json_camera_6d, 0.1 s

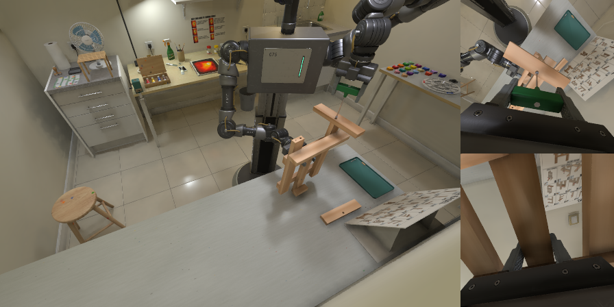R 360 35 956, 50 61 -61, 86 -38 33, 48. L 428 -217 770, 4 69 73, 76 45 -46, 75. Base. Camera 975, -2 -69 -73
{"right": {"position": [0.360, 0.035, 0.956], "rotation": [0.028, 0.696, 0.717, 0.864, -0.377, 0.333], "gripper": 0.048}, "left": {"position": [0.428, -0.217, 0.770], "rotation": [0.646, -0.571, 0.507, 0.763, 0.450, -0.465], "gripper": 0.075}, "base": [0.000, 0.000, 0.000]}

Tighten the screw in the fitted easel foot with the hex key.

{"right": {"position": [0.359, 0.037, 0.960], "rotation": [0.020, 0.690, 0.723, 0.865, -0.375, 0.334], "gripper": 0.038}, "left": {"position": [0.429, -0.217, 0.771], "rotation": [0.646, -0.571, 0.506, 0.762, 0.450, -0.465], "gripper": 0.065}, "base": [0.000, 0.000, 0.000]}
